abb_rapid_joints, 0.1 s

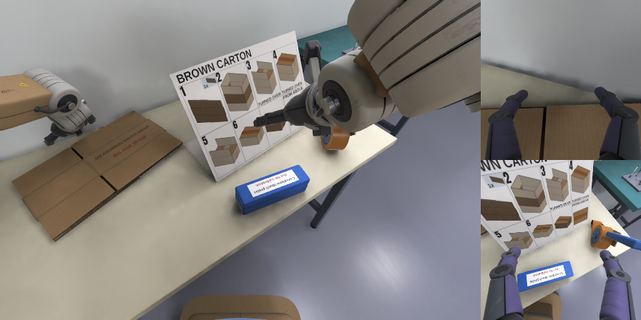R joints 141 5 -113 126 -68 -10 -70, 441 -108 243, 69 2 -72, 11 -99 8, 126, tips 0 -74 146, 0 73 147. L joints 93 29 -124 50 -53 -27 -102, 612 536 49, 46 60 -66, 79 -61 -1, 110, tips 0 63 146, 0 -63 147. Torso joints 429. Base. Head 0 50. Camera 106 1 513, 64 0 -77, 0 -100 0
T_ROB_R: MoveAbsJ [141.1,5.2,-113.0,125.6,-67.8,-9.7,-70.4], vmax, fine, tool0;
T_ROB_R: g_MoveTo 126.1;
T_ROB_R: Set_thumb [0.0,-74.3,146.2];
T_ROB_R: Set_index [0.0,73.3,146.8];
T_ROB_L: MoveAbsJ [92.6,28.9,-124.1,49.7,-53.1,-26.6,-102.4], vmax, fine, tool0;
T_ROB_L: g_MoveTo 109.7;
T_ROB_L: Set_thumb [0.0,63.5,146.0];
T_ROB_L: Set_index [0.0,-62.8,147.1];
Set_torso [428.8];
Set_base [0.0,0.0,0.0];
Set_head [-0.1,49.9];

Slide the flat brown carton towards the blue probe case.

T_ROB_R: MoveAbsJ [141.2,5.2,-113.0,125.7,-67.9,-9.7,-70.2], vmax, fine, tool0;
T_ROB_R: Set_thumb [0.0,-74.8,146.5];
T_ROB_R: Set_index [0.0,73.7,146.7];
T_ROB_L: MoveAbsJ [87.7,26.2,-125.1,42.0,-47.8,-24.7,-105.0], vmax, fine, tool0;
T_ROB_L: g_MoveTo 109.9;
T_ROB_L: Set_thumb [0.0,63.4,146.2];
T_ROB_L: Set_index [0.0,-63.1,147.0];
